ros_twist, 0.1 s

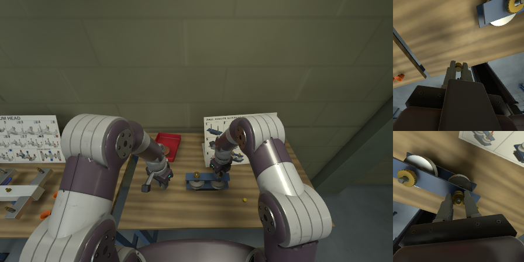R 453 -116 129, 0 0 -100, 57 -82 0, 29. L 375 141 174, 1 0 -100, -50 -87 0, 16. Base. Camera 25 -1 835, 72 -1 -70, -1 -100 0

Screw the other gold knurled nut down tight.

right_twist: {linear: {x: 0.000, y: 0.000, z: 0.000}, angular: {x: -0.01, y: 0.00, z: -0.20}}
right_gripper: {position: 0.044}
left_twist: {linear: {x: 0.000, y: 0.000, z: 0.000}, angular: {x: 0.00, y: 0.00, z: 0.00}}
left_gripper: {position: 0.001}
cmd_vel: {linear: {x: 0.000, y: 0.000}, angular: {z: 0.00}}
